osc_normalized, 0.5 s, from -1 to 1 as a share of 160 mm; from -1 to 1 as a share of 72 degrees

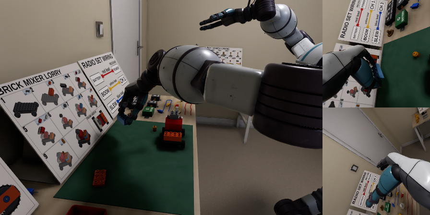R 482 -539 450, 97 7 -25, 1 -98 -22, 119, tips 21 -14 152, 30 130 154, 6 130 155. L 867 -219 91, 41 23 -88, -49 87 0, 34, tips 21 -22 153, 21 -99 155, 9 -55 80. Base. Camera 825 539 414, -11 -93 -35, -99 11 4

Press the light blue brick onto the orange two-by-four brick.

[0.000, 0.000, 0.000, 0.000, 0.000, 0.000, -1.00, 0.000, 0.000, 0.000, 0.000, 0.000, 0.000, 0.000, 0.000, 0.000, -0.488, 0.198, 0.163, 0.000, 0.003, 0.328, 0.68, 0.000, 0.000, 0.000, 0.000, 0.000, 0.000, 0.000, 0.000, 0.000, 0.000, 0.000, 0.000]
